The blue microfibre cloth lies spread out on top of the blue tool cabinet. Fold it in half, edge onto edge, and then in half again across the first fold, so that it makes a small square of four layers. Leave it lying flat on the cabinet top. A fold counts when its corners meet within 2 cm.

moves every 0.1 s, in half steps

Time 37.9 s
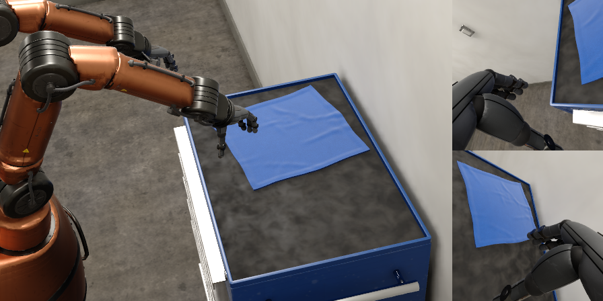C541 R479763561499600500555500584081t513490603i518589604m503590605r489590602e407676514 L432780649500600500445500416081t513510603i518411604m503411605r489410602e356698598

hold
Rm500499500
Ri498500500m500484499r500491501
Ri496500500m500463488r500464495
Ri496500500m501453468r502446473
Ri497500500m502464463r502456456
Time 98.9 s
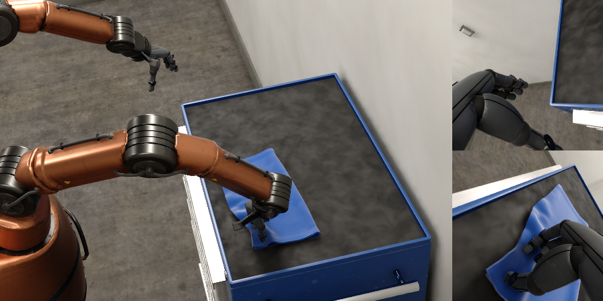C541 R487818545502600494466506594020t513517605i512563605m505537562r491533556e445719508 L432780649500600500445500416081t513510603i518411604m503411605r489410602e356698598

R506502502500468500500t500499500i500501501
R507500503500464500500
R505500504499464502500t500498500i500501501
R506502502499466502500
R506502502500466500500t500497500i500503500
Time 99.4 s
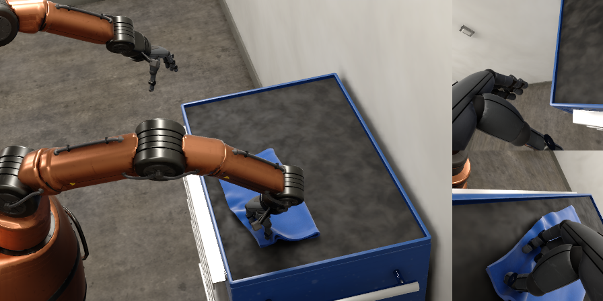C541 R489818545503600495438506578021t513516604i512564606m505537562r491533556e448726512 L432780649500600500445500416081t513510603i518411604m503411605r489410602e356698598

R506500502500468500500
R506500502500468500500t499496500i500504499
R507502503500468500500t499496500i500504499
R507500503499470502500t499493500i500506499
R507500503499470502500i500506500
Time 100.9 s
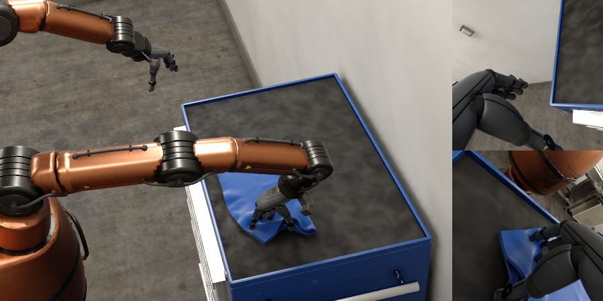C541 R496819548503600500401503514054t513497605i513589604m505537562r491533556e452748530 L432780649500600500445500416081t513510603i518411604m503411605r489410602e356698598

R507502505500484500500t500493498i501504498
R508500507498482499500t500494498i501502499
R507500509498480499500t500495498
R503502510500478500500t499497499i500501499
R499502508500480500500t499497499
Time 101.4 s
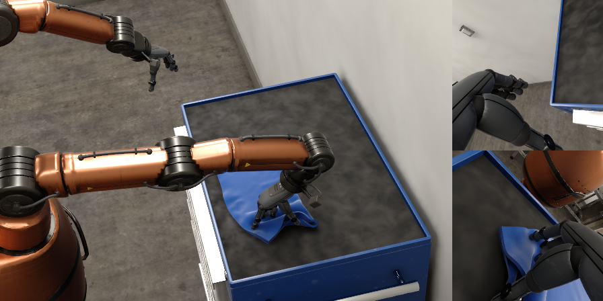C541 R497820550503600500400503496062t513489603i514589604m505537562r491533556e450758538 L432780650500600500445500416081t513510603i518411604m503411605r489410602e356698598

R500500504500488500500
Rt500501500
Rt500502501i499502499
R500500500
Rt500502501
hold
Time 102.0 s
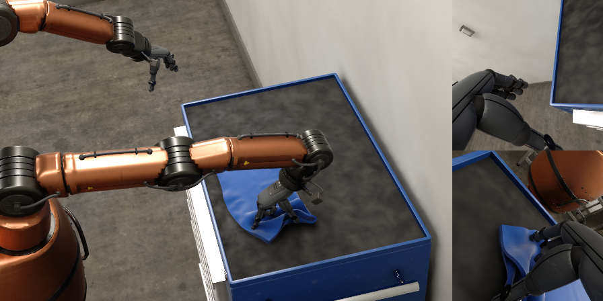C541 R497820551502600500400503491060t513490603i513589604m505537562r491533556e450759540 L432780649500600500445500416081t513510603i518411604m503411605r489410602e356698598

Re492522510
R503500499501504498500i500501499e500504500
R505502493500516496500e511452468
R503500486500528494500
R498500484500532494500
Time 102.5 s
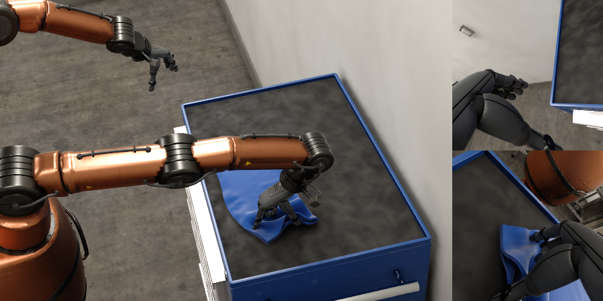C541 R498819550505600500400505502059t513491604i512589604m505537562r491533556e451753535 L432780650500600500445500416081t513510603i518411604m503411605r489410602e356698598

R497498486499534493500i500501500
R497498486499534493500
R497500486499532493500
R495500487499532493500
R495500487499534493500i501499501
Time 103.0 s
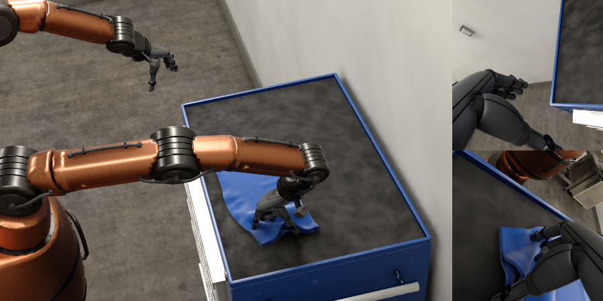C541 R497819546509599496406510533060t513491604i512590603m505537562r491533556e452739524 L432780649500600500445500416081t513510603i518411604m503411605r489410602e356698598

R494500489499532493500i501498501
R494500489499532493500
R492500488497532492500i501498501
R492500488496532494500
R492502488497534497500i500497501
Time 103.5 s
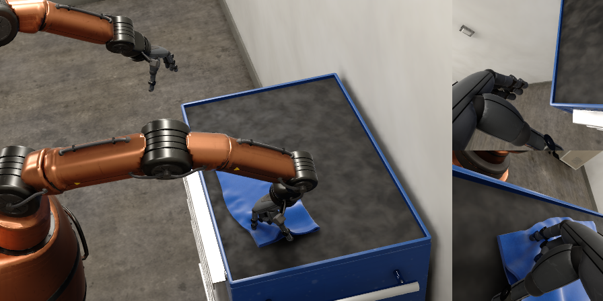C541 R495818543512599490421516560060t513491604i513589604m505537562r491533556e450729516 L432780649500600500445500416081t513510603i518411604m503411605r489410602e356698598

R493502491499530497500
hold
hold
Ri500497501
hold
R503502499497498497500t500501500i500494502
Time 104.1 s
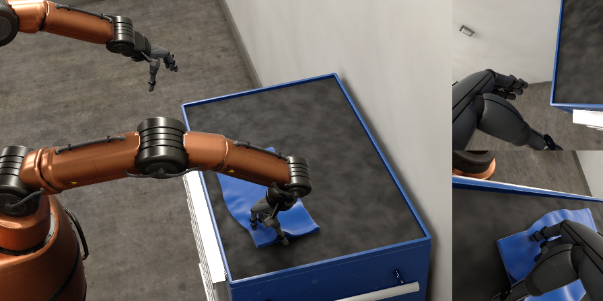C541 R494818542511599488430516570060t513491604i513589604m505537562r491533556e449726514 L432780649500600500445500416081t513510603i518411604m503411605r489410602e356698598

R500500504492490493500t500506502i500489503m500500499r500500499
R501498509489480489500t500505501i500496501m499500500r500501500
R502498512488472487500i500499500m499500500
R501500513490466487500t500507501i500496501m500500499r500500499
R501500513492466488500t500503500i500496500m501500500r500499500
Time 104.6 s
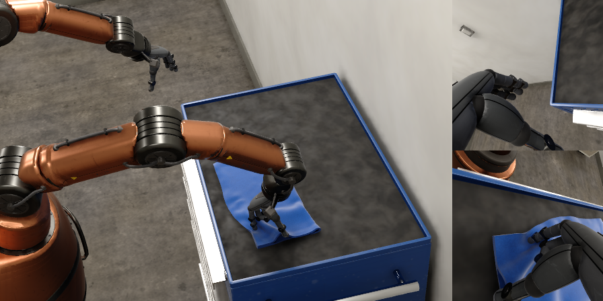C541 R494817544522596484420527554051t513497605i513583605m505537562r491534555e448722518 L432780649500600500445500416081t513510603i518411604m503411605r489410602e356698598

R499502513493466491500t500504501i500495501
R497502512495464491500t500509501i500489502m500500498r500500498
R498502510495462491500t500517500i501482501m500500497
R500504511497460492500t500515500
R498504510499462493500m500500497r500500498
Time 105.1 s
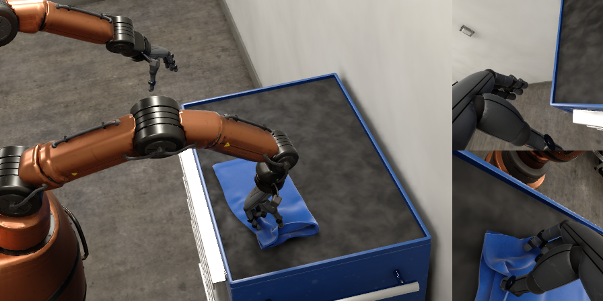C541 R493816548534594491410535525026t513513606i513565607m505537559r491534553e447720522 L432780650500600500445500416081t513510603i518411604m503411605r489410602e356698598

R496502509499464497500t501514497i502483495r500500498
R497500507499466502500t501513496i501488496m500500498
R497504507501472509500t500504498i500497498m500500501r500500501
R501504507500478515500t499490501i498513502m500500504r500500503
R505506504498486525500t499483501i498518502m500500505r500500504
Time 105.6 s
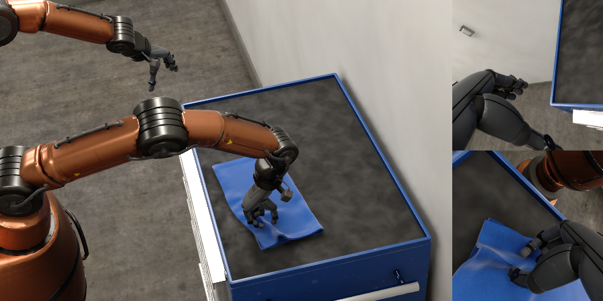C541 R492818550530595501405530498012t513522604i514557604m505536559r491534553e448723524 L432780649500600500445500416081t513510603i518411604m503411605r489410602e356698598

R506506502499494530500t499486501
R504508500499498530500i500510500
R504508500498500527500t500497500i500507500
R504508502497500523500i500506500
R500506500499500517500i500505500
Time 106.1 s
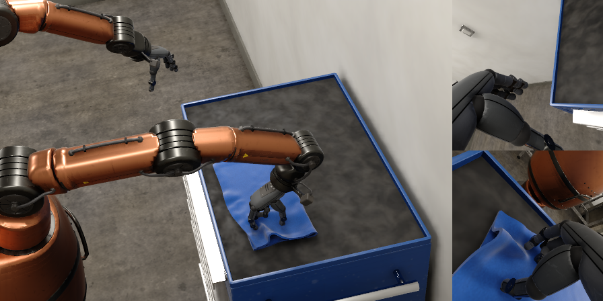C541 R493819550507600500400507495032t512509604i513570605m505537562r491534555e452742531 L432780649500600500445500416081t513510603i518411604m503411605r489410602e356698598

R498504499
R498504499499502502500
Ri500502500
hold
R500498500t500501500i500500501
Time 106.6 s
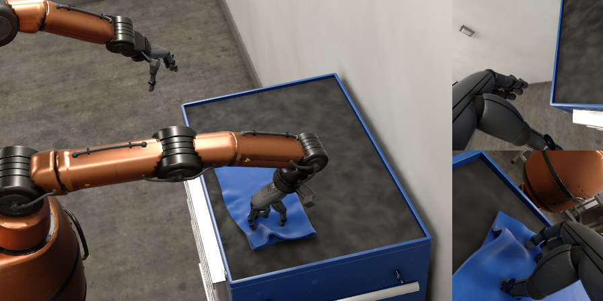C541 R493819550501600500400501495033t513509604i513572605m505537562r491534555e452746533 L432780649500600500445500416081t513510603i518411604m503411605r489410602e356698598

R496486498500500496500t500508500i500492500m500500499r500500499
R494472500499498491500t501515499i501485499m500500497r500500497
R492464499501498487500t501518498i501482498
R491468496501496487500t501517497i501483497m500500497
R489482489501494492500t499495501i499504501m500500503r500500502
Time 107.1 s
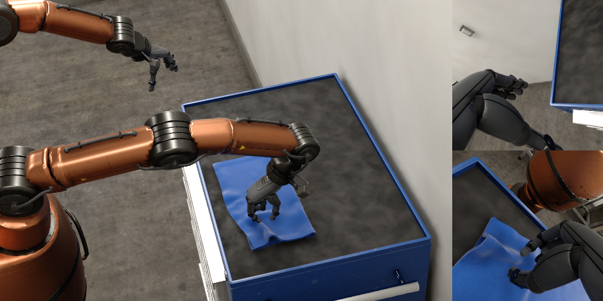C541 R492813550509600500401509493006t514526603i514554604m505537559r491534553e451732528 L432780649500600500445500416081t513510603i518411604m503411605r489410602e356698598

R489496489502494496500m500499503r500500503
R496500494t499489502
Rm500500501
R498500499t500504500i500495500
R489500491501496498500t501507499i501494499m500501500
